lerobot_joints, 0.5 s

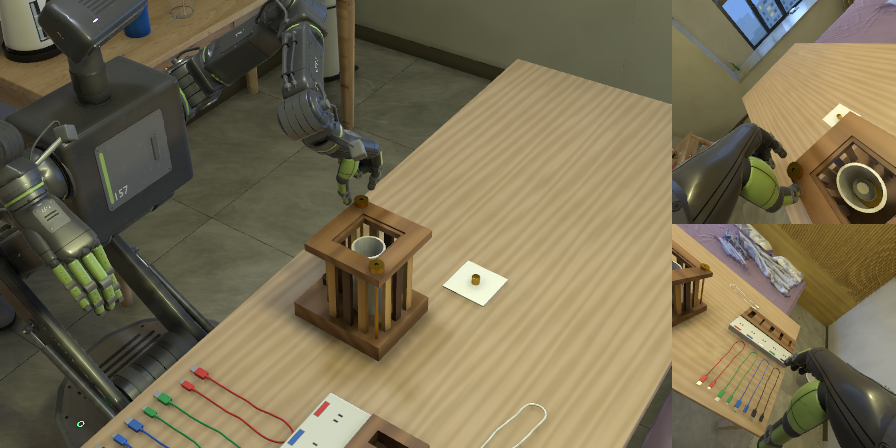R joints 7 116 31 116 -71 79 -143, 368 -327 306, 0 0 -100, 100 0 0, 96, tips 15 -12 123, 21 106 124, 4 106 125, -13 107 122, -28 104 102. L joints 131 12 -121 79 106 -107 130, 506 147 226, -1 0 -100, -18 -98 0, 26, tips 15 -18 125, 15 -75 126, 6 -44 74, -10 -40 66, -22 -39 59. Torso joints 251. Base. Camera 1195 -809 1128, -47 61 -64, 80 59 -3
{"right_j1.pos": 6.7, "right_j2.pos": 116.0, "right_j3.pos": 30.7, "right_j4.pos": 115.9, "right_j5.pos": -70.7, "right_j6.pos": 78.6, "right_j7.pos": -142.6, "right_grip.pos": 100, "right_thumb_x.pos": 15.0, "right_thumb_y.pos": -12.0, "right_thumb_z.pos": 123.1, "right_index_x.pos": 21.1, "right_index_y.pos": 105.6, "right_index_z.pos": 124.2, "right_middle_x.pos": 4.0, "right_middle_y.pos": 106.2, "right_middle_z.pos": 125.3, "right_ring_x.pos": -12.5, "right_ring_y.pos": 106.7, "right_ring_z.pos": 121.6, "right_little_x.pos": -28.1, "right_little_y.pos": 104.4, "right_little_z.pos": 102.2, "left_j1.pos": 131.3, "left_j2.pos": 12.5, "left_j3.pos": -120.8, "left_j4.pos": 79.3, "left_j5.pos": 105.8, "left_j6.pos": -106.9, "left_j7.pos": 129.6, "left_grip.pos": 27, "left_thumb_x.pos": 15.1, "left_thumb_y.pos": -18.4, "left_thumb_z.pos": 124.7, "left_index_x.pos": 15.3, "left_index_y.pos": -75.4, "left_index_z.pos": 125.7, "left_middle_x.pos": 6.1, "left_middle_y.pos": -43.7, "left_middle_z.pos": 74.2, "left_ring_x.pos": -10.2, "left_ring_y.pos": -40.3, "left_ring_z.pos": 65.9, "left_little_x.pos": -21.8, "left_little_y.pos": -39.1, "left_little_z.pos": 59.2, "t1.pos": 251.4, "forward.pos": 0.0, "left.pos": 0.0, "turn_left.pos": 0.0}

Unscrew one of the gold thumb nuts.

{"right_j1.pos": 6.7, "right_j2.pos": 116.0, "right_j3.pos": 30.8, "right_j4.pos": 115.8, "right_j5.pos": -70.6, "right_j6.pos": 78.7, "right_j7.pos": -142.6, "right_grip.pos": 100, "right_thumb_x.pos": 14.9, "right_thumb_y.pos": -11.9, "right_thumb_z.pos": 123.1, "right_index_x.pos": 21.1, "right_index_y.pos": 105.6, "right_index_z.pos": 124.3, "right_middle_x.pos": 3.9, "right_middle_y.pos": 106.2, "right_middle_z.pos": 125.3, "right_ring_x.pos": -12.6, "right_ring_y.pos": 106.7, "right_ring_z.pos": 121.6, "right_little_x.pos": -28.2, "right_little_y.pos": 104.3, "right_little_z.pos": 102.2, "left_j1.pos": 132.4, "left_j2.pos": 13.4, "left_j3.pos": -121.2, "left_j4.pos": 81.4, "left_j5.pos": 104.2, "left_j6.pos": -103.9, "left_j7.pos": 125.1, "left_grip.pos": 27, "left_thumb_x.pos": 15.2, "left_thumb_y.pos": -18.1, "left_thumb_z.pos": 124.6, "left_index_x.pos": 15.3, "left_index_y.pos": -74.8, "left_index_z.pos": 125.7, "left_middle_x.pos": 6.1, "left_middle_y.pos": -43.7, "left_middle_z.pos": 74.4, "left_ring_x.pos": -10.2, "left_ring_y.pos": -40.5, "left_ring_z.pos": 65.6, "left_little_x.pos": -21.5, "left_little_y.pos": -39.6, "left_little_z.pos": 58.9, "t1.pos": 251.0, "forward.pos": 0.0, "left.pos": 0.0, "turn_left.pos": 0.0}
